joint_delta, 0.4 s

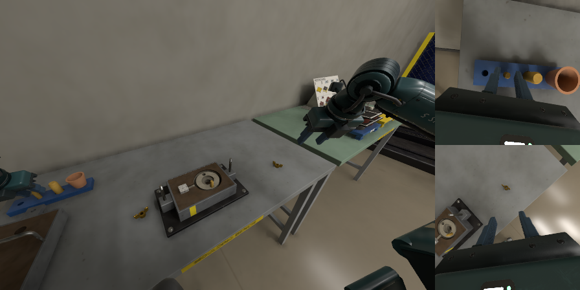R joints 86 87 -60 121 -97 95 49, 403 -413 242, 42 -12 -90, -29 -96 -1, 48. L joints 57 49 -38 57 -123 71 3, 629 507 54, 46 6 -88, 12 -99 0, 31. Torso joints 379. Base. Camera 115 -25 477, 80 -24 -55, -28 -96 0

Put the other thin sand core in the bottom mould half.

L501500500501500501500477 B500500500
